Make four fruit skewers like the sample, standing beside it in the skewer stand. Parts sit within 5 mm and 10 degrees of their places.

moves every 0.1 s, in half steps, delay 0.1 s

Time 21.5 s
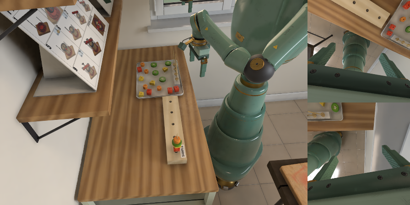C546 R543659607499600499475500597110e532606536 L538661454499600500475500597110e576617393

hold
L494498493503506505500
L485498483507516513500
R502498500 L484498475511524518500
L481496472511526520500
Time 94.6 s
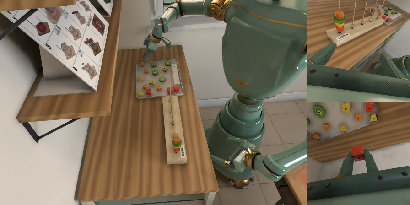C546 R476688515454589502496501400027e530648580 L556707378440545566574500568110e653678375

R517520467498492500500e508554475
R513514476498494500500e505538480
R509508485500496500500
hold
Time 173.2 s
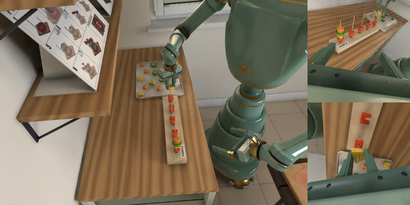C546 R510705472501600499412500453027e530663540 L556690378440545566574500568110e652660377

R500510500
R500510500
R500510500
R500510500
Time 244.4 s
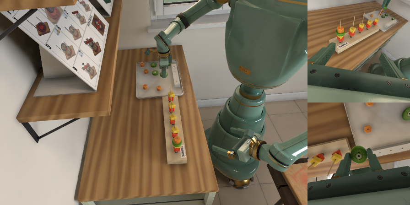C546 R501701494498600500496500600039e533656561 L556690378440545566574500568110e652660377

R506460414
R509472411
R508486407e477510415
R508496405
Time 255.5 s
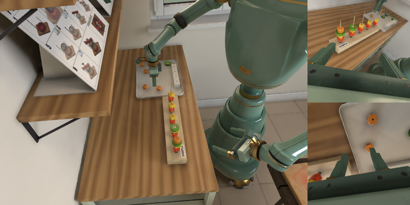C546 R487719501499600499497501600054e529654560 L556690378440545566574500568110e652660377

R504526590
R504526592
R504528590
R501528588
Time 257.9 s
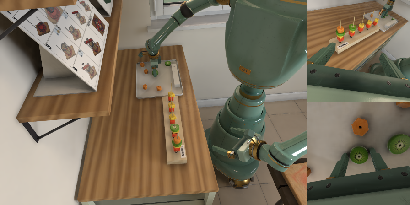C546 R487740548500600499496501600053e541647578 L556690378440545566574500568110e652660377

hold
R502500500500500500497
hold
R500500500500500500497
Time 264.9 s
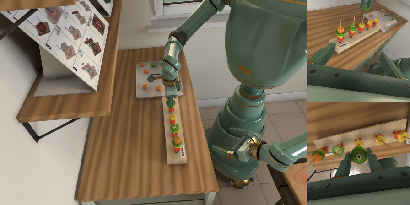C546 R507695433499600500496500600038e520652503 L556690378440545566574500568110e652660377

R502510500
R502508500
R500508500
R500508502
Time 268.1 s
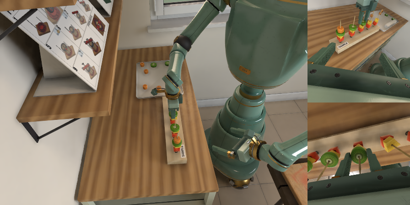C546 R509714432500600500496500600038e527658502 L556690378440545566574500568110e652660377

R500506502
R500504500
R500502500
R500502500
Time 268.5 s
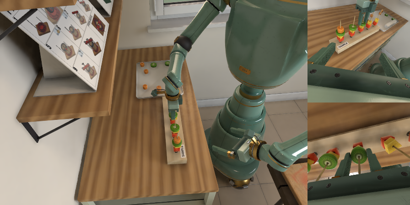C546 R509715432500600500496500600038e527659502 L556690378440545566574500568110e652660377

R500502502
hold
R500498500
R500498500
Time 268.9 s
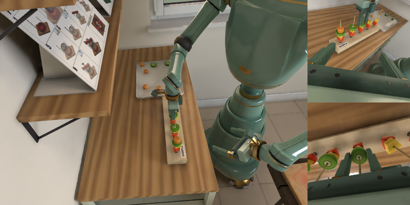C546 R509716432499600499496501600038e527659502 L556690378440545566574500568110e652660377

hold
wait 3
R500500500500500500516
hold
hold
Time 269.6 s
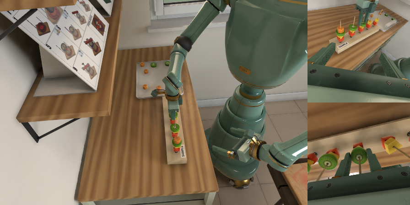C546 R509716432500600500496500600043e527659502 L556690378440545566574500568110e652660377

hold
R500490500
R496476501
R485468499
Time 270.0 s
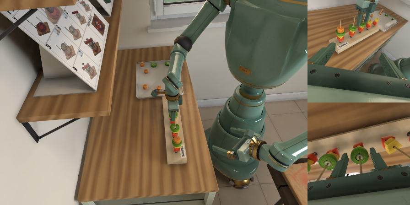C546 R509715431500600500496500600054e527659502 L556690378440545566574500568110e652660377

R473466498
R467468500
R465472500
R473480500
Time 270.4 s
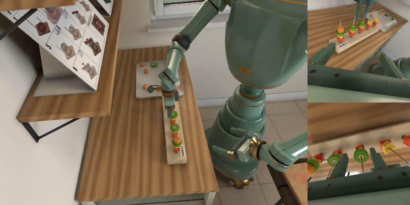C546 R504708431500600499496500600054e524655501 L556690378440545566574500568110e652660377

R488490501
hold
hold
R486498510500498500500
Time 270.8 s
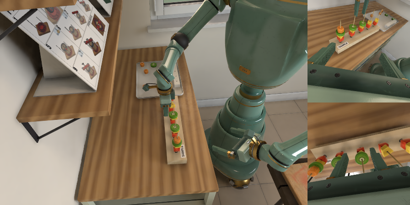C546 R501706431500600500496500600054e523654500 L556690378440545566574500568110e652660377

R470500522500494500500
R455500534500488500500
R451502545500484500500
R461506565500482500500
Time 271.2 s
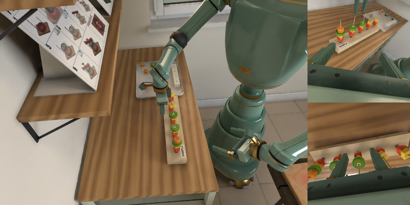C546 R495706435500600500492500600054e521653503 L556690378440545566574500568110e652660377

R476512584500480500500
R490516593500480500500
R496516594500482500500
R498516593500482500500
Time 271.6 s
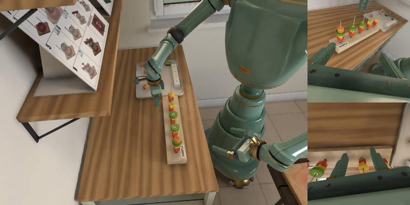C546 R489708452500600499477501597054e519654518 L556690378440545566574500568110e652660377

R499518595500480500500
R497518596502480500500
R496516592502480500500
R496516592500482500500
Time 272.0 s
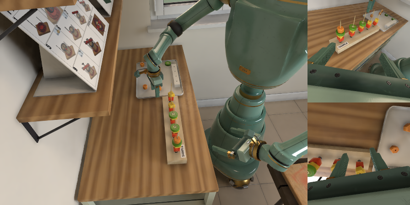C546 R488712472499600499463500593054e520654538 L556690378440545566574500568110e652660377

R498518593500482498500
R501520595500480498500
R501522595500480500500
R496520594502482500500
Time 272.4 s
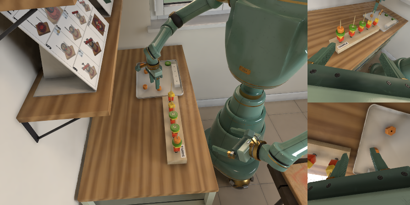C546 R488716492500600499450501587054e523649555 L556690378440545566574500568110e652660377

R496518592502482500500e519472559
R498518591500480500500
R498520591500480500500
R496520592500482500500
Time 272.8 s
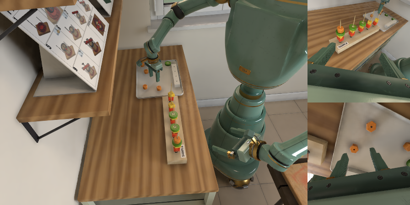C546 R487720512500600499438501578054e527643569 L556690378440545566574500568110e652660377

R496520592500482500500
R496518592500480500500
R498520591500480500500
R498518593500480500500
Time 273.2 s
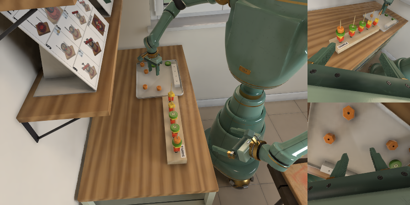C546 R486725532500600499427501569054e529633578 L556690378440545566574500568110e652660377

R496518594500480500500
R496518594500480502500
R500520591502482501500
R500518582502484500500
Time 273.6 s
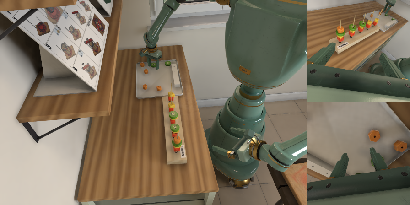C546 R485729552500600499418501557054e530626582 L556690378440545566574500568110e652660377

R499516572500484500500
R498512558500486500500
R498508544500490500500
R499504523
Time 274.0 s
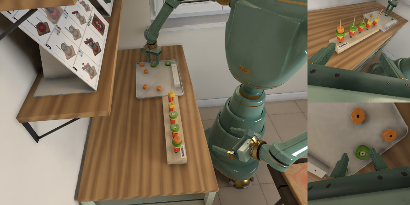C546 R485733568500600499412501547054e532625584 L556690378440545566574500568110e652660377

hold
hold
hold
R500506498
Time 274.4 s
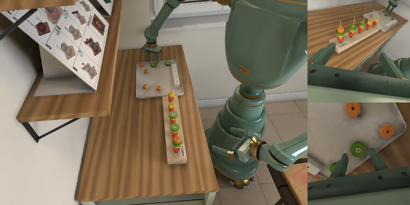C546 R485733571500600499411501546054e532625584 L556690378440545566574500568110e652660377

R500516498
R499520496
R499522496
R500522498
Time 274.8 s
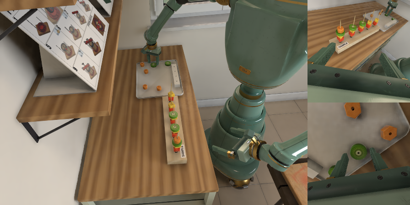C546 R484737570500600499411501546054e533629583 L556690378440545566574500568110e652660377

R502520500
hold
R500502500
hold
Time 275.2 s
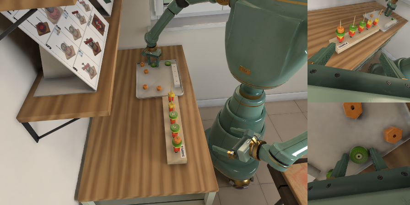C546 R484740570500600499411501546054e534634582 L556690378440545566574500568110e652660377

R500500500502500500497
R500500500502500500496
hold
R502498500500500500497
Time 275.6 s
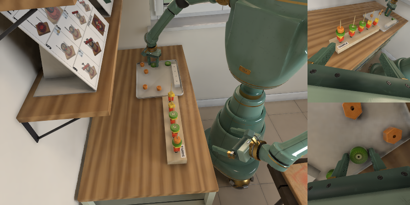C546 R484740570500600500411501546050e534634581 L556690378440545566574500568110e652660377

hold
R500500500500500500497
hold
R500500500500500500497
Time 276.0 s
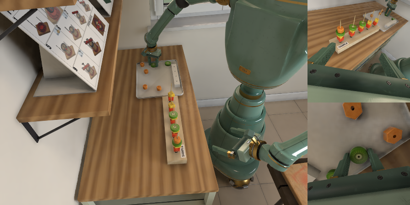C546 R484740570501600500411501546044e534634582 L556690378440545566574500568110e652660377

hold
hold
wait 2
R500498500500500502497
R500498500500500502496
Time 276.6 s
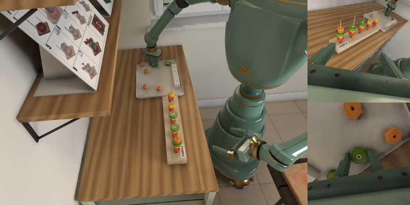C546 R484740570500600500411500546041e534634581 L556690378440545566574500568110e652660377

R502500501500500500509
R502500500498500500497
R500498500498500500509
R500498500500500500500
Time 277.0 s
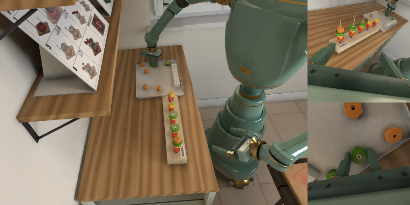C546 R485740570500600499411500546039e534634582 L556690378440545566574500568110e652660377

R500500500500500500497
R500500500500500500509
R500498500500500500490
R500500500500500500515
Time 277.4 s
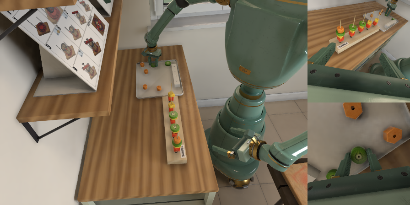C546 R484740570500600499411500546039e534634582 L556690378440545566574500568110e652660377

R500496500
R500482500
R501466498500500500497
R503454487500504500500
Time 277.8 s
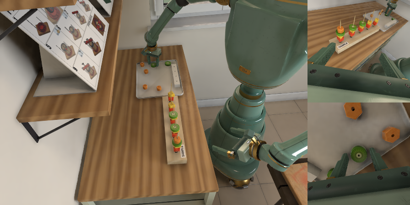C546 R484737570500600499411500546052e534632582 L556690378440545566574500568110e652660377

R500510502500500500497
R498530509
R501518504500498500497
R498498500500500500500
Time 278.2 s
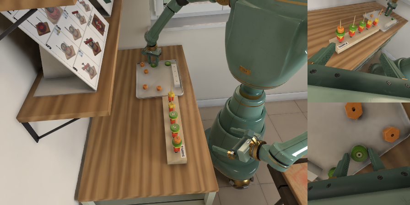C546 R484738570499600499411500546044e534631583 L556690378440545566574500568110e652660377

R502498500500500500497
R500500500500500500510
hold
hold
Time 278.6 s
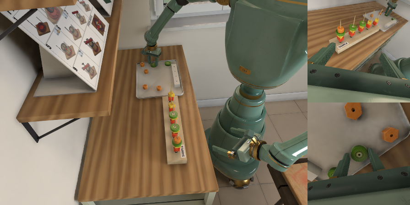C546 R484738570500600500411500545055e534631583 L556690378440545566574500568110e652660377

R502498500
hold
R502502501
R503506503
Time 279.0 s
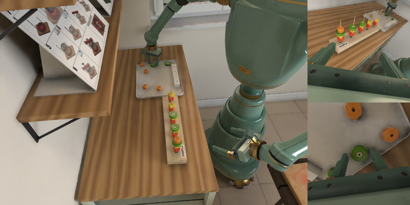C546 R484738570500600500411500545055e534631583 L556690378440545566574500568110e652660377

R503510503498500499500
R502512501
R500508500
R498504500
